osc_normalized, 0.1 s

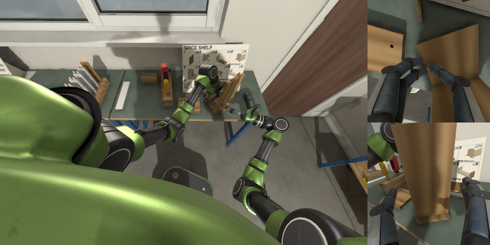R 601 -66 162, 62 78 -5, 79 -62 1, 126, tips 0 -75 145, 12 74 147, -12 74 147. L 647 71 46, -7 5 -100, 53 -84 -8, 7, tips 0 11 145, 12 -20 146, -12 -9 147. Base. Camera 93 25 709, 43 19 -88, 40 -92 0

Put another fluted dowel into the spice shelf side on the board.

[0.000, 0.000, 0.000, 0.000, 0.000, 0.000, -1.00, 0.000, 0.000, 0.000, 0.000, 0.000, 0.000, 0.000, 0.000, 0.000, 0.000, 0.000, 0.000, 0.000, 0.000, 0.000, 0.83, 0.000, 0.000, 0.000, 0.000, 0.018, 0.000, 0.000, 0.000, 0.000, 0.000, 0.000, 0.000]
